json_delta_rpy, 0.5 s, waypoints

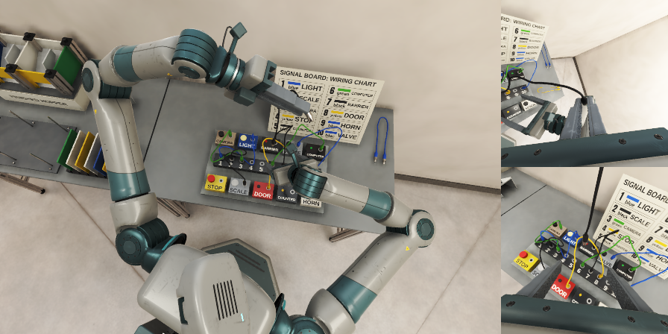R 514 28 255, 40 41 -82, 71 -70 0, 100. L 508 20 609, 31 -80 -52, 3 -53 84, 13. Base. Camera 150 -53 1157, 30 17 -94, 49 -87 0

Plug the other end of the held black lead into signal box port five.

{"right": {"position": {"x": 0.1, "y": 0.0, "z": 0.0}}, "left": {"position": {"x": -0.8, "y": -4.2, "z": -0.2}, "rotation": {"roll": -0.4, "pitch": -1.3, "yaw": -1.7}, "grip": 0.00}}
